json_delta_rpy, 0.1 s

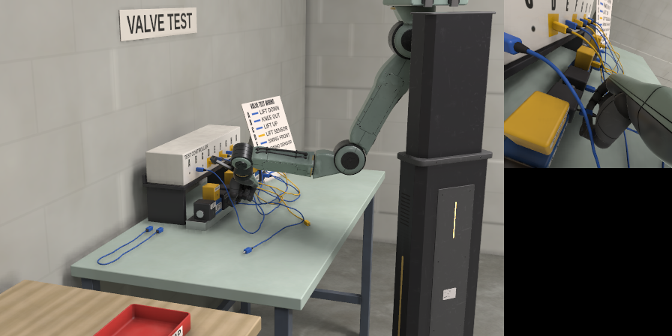R 462 430 46, 22 21 -95, 69 -72 0, 1, tips 22 41 129, 24 68 132, 8 54 76, -14 52 67. Base. Camera -1643 1250 748, 89 -38 -24, -39 -92 -1

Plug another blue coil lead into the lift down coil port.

{"arm": {"grip": 0.00}}
